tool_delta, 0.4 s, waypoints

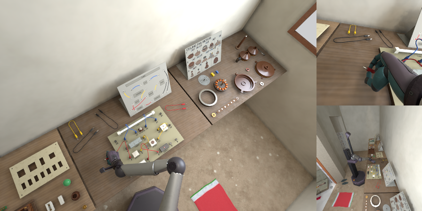R -242 1292 139, -40 91 -10, -23 0 97, 1, tips 17 35 106, 19 56 108, 7 45 63, -11 43 57, -22 42 51. Base. Camera 1323, 8 91 40, 100 -9 0

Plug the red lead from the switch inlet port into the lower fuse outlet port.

R505497505500500500499t501502499i501496498m500499503r500500500l501499501 B500500500
